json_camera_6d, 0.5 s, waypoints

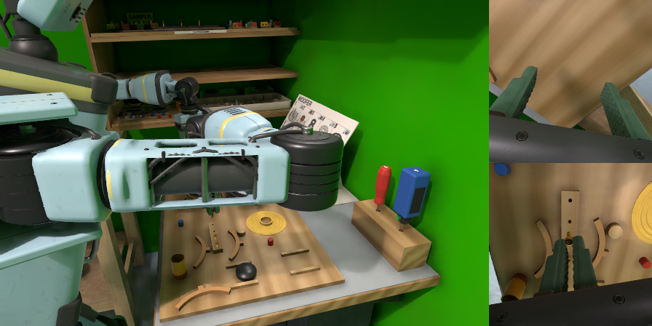R -80 115 729, 3 91 42, 89 -22 41, 7. L -196 -76 1104, 3 91 42, -73 31 -61, 72. Base. Camera 505, -3 -91 -42
{"right": {"position": [-0.080, 0.115, 0.729], "rotation": [-0.464, -0.362, 0.808, 0.886, -0.217, 0.411], "gripper": 0.007}, "left": {"position": [-0.196, -0.076, 1.104], "rotation": [0.686, 0.284, -0.670, -0.727, 0.309, -0.613], "gripper": 0.072}, "base": [0.000, 0.000, 0.000]}

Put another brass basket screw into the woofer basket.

{"right": {"position": [-0.109, 0.034, 0.765], "rotation": [-0.609, -0.320, 0.726, 0.793, -0.270, 0.546], "gripper": 0.001}, "left": {"position": [-0.196, -0.076, 1.104], "rotation": [0.686, 0.290, -0.667, -0.727, 0.308, -0.614], "gripper": 0.072}, "base": [0.000, 0.000, 0.000]}
